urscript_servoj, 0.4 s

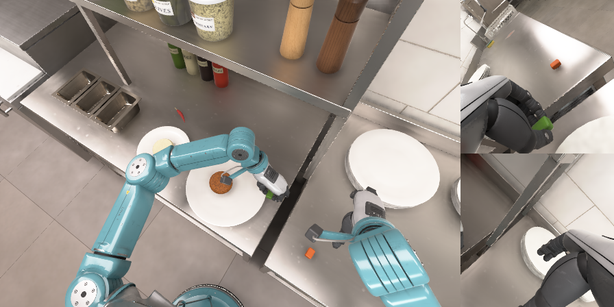R joints 123 30 -55 96 73 -115 56, 544 -159 258, 0 0 -100, 100 0 0, 96, tips 15 -12 123, 21 106 124, 4 106 125. L joints 106 22 -69 80 103 -78 -28, 567 22 79, 0 0 -100, -7 100 0, 15, tips 15 -33 124, 21 -63 125, 4 -63 125. Torso joints 154. Camera 325 -33 805, 36 28 -89, 54 -84 -5
servoj([2.1478, 0.5250, -0.9582, 1.6684, 1.2824, -2.0117, 0.9831]) # right
rq_move(0) # right
set_thumb([0.015, -0.012, 0.123]) # right
set_index([0.021, 0.106, 0.124]) # right
set_middle([0.004, 0.106, 0.125]) # right
servoj([1.8465, 0.3866, -1.2008, 1.3950, 1.8012, -1.3629, -0.4811]) # left
rq_move(214) # left
set_thumb([0.015, -0.033, 0.124]) # left
set_index([0.021, -0.063, 0.125]) # left
set_middle([0.004, -0.063, 0.125]) # left
set_torso([0.154])

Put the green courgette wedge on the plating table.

servoj([2.1469, 0.5256, -0.9578, 1.6691, 1.2826, -2.0111, 0.9833]) # right
servoj([1.8775, 0.1096, -1.2553, 1.1853, 1.6839, -1.2610, -0.3484]) # left
rq_move(254) # left
set_thumb([0.016, -0.042, 0.121]) # left
set_index([0.021, -0.058, 0.123]) # left
set_middle([0.004, -0.059, 0.123]) # left
